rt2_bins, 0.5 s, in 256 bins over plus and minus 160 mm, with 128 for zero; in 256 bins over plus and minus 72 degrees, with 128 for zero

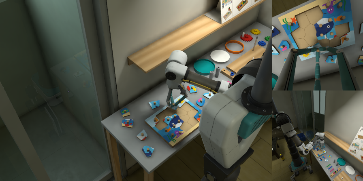R 467 -251 56, 0 0 -100, 77 64 0, 7, tips 0 -9 198, 9 6 199, -8 4 199. Base. Camera -224 515 1262, 54 -41 -73, -64 -77 -4

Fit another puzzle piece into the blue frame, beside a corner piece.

0 129 128 124 128 128 127 255 128 128 128 128 128 128 128 128 128 128 128 128
